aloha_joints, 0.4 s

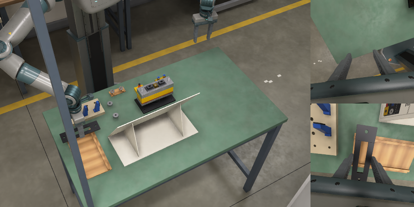R joints 73 68 -103 102 -104 63 -38, 508 -470 83, 0 0 -100, 97 -25 0, 56. L joints 93 65 -113 119 81 -71 -149, 489 373 188, 0 0 -100, -41 -91 0, 68. Torso joints 896. Base. Camera 1497 -880 1506, -48 43 -77, 65 76 2
[1.621, 1.139, -1.973, 2.078, 1.411, -1.246, -2.599, 0.53, 1.279, 1.190, -1.801, 1.779, -1.808, 1.108, -0.664, 0.43, 0.896, 0.000, 0.000, 0.000]

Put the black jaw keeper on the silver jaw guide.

[1.621, 1.139, -1.973, 2.078, 1.411, -1.246, -2.599, 0.53, 1.304, 1.203, -1.793, 1.798, -1.791, 1.140, -0.668, 0.36, 0.896, 0.000, 0.000, 0.000]
